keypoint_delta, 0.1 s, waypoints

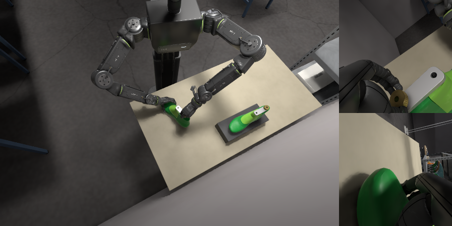R 30 1070 468, 44 82 -36, 71 -7 70, 81, tips 11 -9 103, 17 88 104, 3 87 105, -11 84 103, -23 82 89. L 126 937 364, 1 100 1, 78 -1 63, 22, tips 11 -23 104, 20 -57 105, 5 -58 106, -8 -35 48, -18 -35 43. Base. Camera 1099, 3 93 37, 100 -3 0

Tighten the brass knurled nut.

R499503500508498505493500490t503519504i500488503m500496501r500498500l500501500 L500499498489501486507500510t503479493i499508498m500511496r500500500l501501501 B500500500
